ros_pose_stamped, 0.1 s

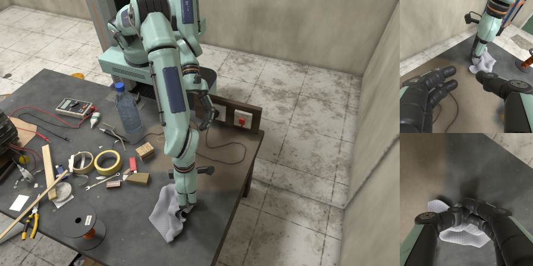R 518 -673 451, 1 -2 -100, 43 -90 2, 0, tips 0 -4 172, 15 0 176, -15 12 174. L 454 -468 571, 38 -72 -58, -74 -61 28, 36, tips 0 30 176, 15 -28 178, -15 -28 178. Camera 776 -1068 1305, -30 59 -75, 91 41 -4
right_pose: {position: {x: 0.5177, y: -0.6726, z: 0.4509}, orientation: {x: 0.976, y: 0.219, z: 0.002, w: 0.011}}
right_gripper: {position: 0.0000}
right_thumb: {thumb_x: 0.0000, thumb_y: -0.0042, thumb_z: 0.1719}
right_index: {index_x: 0.0152, index_y: -0.0002, index_z: 0.1757}
right_middle: {middle_x: -0.0152, middle_y: 0.0116, middle_z: 0.1740}
left_pose: {position: {x: 0.4537, y: -0.4680, z: 0.5714}, orientation: {x: 0.829, y: -0.318, z: 0.346, w: 0.303}}
left_gripper: {position: 0.0356}
left_thumb: {thumb_x: 0.0000, thumb_y: 0.0296, thumb_z: 0.1764}
left_index: {index_x: 0.0152, index_y: -0.0285, index_z: 0.1783}
left_middle: {middle_x: -0.0152, middle_y: -0.0285, middle_z: 0.1782}

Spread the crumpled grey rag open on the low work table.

right_pose: {position: {x: 0.5224, y: -0.6877, z: 0.4838}, orientation: {x: 0.976, y: 0.218, z: 0.001, w: 0.010}}
right_thumb: {thumb_x: 0.0000, thumb_y: 0.0142, thumb_z: 0.1611}
right_index: {index_x: 0.0152, index_y: -0.0180, index_z: 0.1661}
right_middle: {middle_x: -0.0152, middle_y: 0.0005, middle_z: 0.1699}
left_pose: {position: {x: 0.4536, y: -0.4680, z: 0.5713}, orientation: {x: 0.829, y: -0.318, z: 0.346, w: 0.303}}
left_gripper: {position: 0.0357}
left_thumb: {thumb_x: 0.0000, thumb_y: 0.0297, thumb_z: 0.1763}
left_index: {index_x: 0.0152, index_y: -0.0282, index_z: 0.1788}
left_middle: {middle_x: -0.0152, middle_y: -0.0285, middle_z: 0.1786}
